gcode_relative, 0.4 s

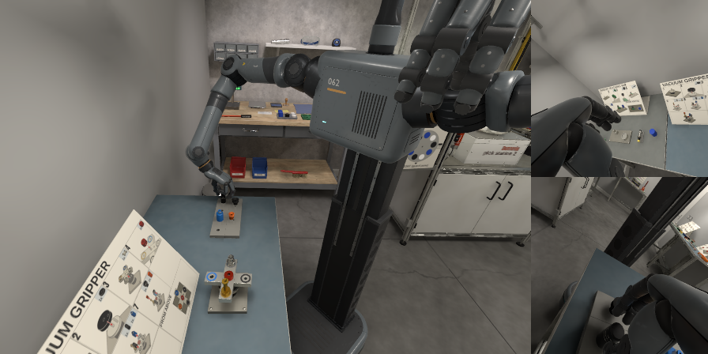R 247 -454 61, 0 0 -100, -58 82 0, 34, tips 17 23 123, 26 74 125, 6 73 124, -13 40 66. L 435 257 659, 0 0 -100, -100 0 0, 96, tips 17 13 122, 29 -106 123, 6 -107 125, -18 -107 121. Base. Camera 743 333 700, -59 -62 -51, -74 67 4

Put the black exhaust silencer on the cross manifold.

T1 G91 G1 X0.6 Y0.4 Z-6.0 A0.0 B0.0 C0.0 S23.4
T1 M100 (thumb) 0.0 0.0 1.5
T1 M100 (index) -0.3 -6.5 0.3
T1 M100 (middle) 0.0 -5.0 0.8
T1 M100 (ring) 0.0 0.0 2.0
